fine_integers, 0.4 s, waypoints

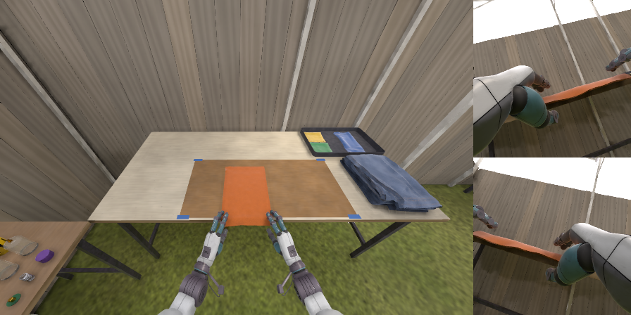R 456 -163 769, 76 39 -51, 56 -1 83, 70, tips 22 51 152, 31 138 150, 6 143 152. L 454 57 770, 77 -39 -51, -56 -1 -83, 70, tips 22 -50 152, 31 -139 150, 6 -143 153. Base. Head 0 42. Camera 117 0 1551, 74 0 -67, 0 -100 0
45635,-16252,76888,15274,18898,12663,6953,2218,5063,15219,3126,13829,15014,619,14282,15248,45385,5727,76961,-15283,18858,-12575,7009,2219,-5047,15218,3085,-13882,14990,615,-14309,15263,0,0,0,-12,7322

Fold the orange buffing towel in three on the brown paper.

47461,-16211,77197,15293,18917,12645,6963,2236,5062,15225,3142,14008,14953,625,14283,15245,47287,5707,77423,-15293,18872,-12562,7017,2212,-5063,15224,3089,-14090,14886,621,-14310,15260,1,-2,0,-12,7308
